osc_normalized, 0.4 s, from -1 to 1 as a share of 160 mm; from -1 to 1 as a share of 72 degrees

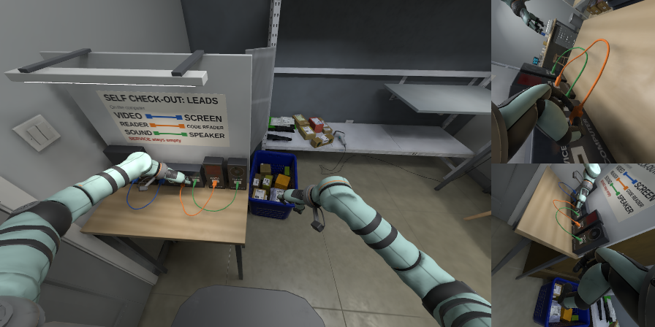R 409 -122 128, 12 -8 -99, 56 83 0, 15, tips 15 20 90, 14 58 92, 5 36 62. L 536 316 55, 35 -1 -94, -1 100 -2, 6, tips 15 -25 91, 16 -50 92, 5 -37 53. Base. Camera 87 7 656, 70 5 -71, 7 -100 0

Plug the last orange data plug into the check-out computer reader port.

[-0.004, -0.001, 0.002, 0.000, 0.000, 0.000, 0.64, 0.000, 0.000, 0.000, 0.000, 0.000, 0.000, 0.000, 0.000, 0.000, 0.051, 0.003, 0.005, 0.000, 0.000, 0.000, 1.00, 0.000, 0.000, 0.000, 0.000, 0.000, 0.000, 0.000, 0.000, 0.000, 0.000, 0.000, 0.000]
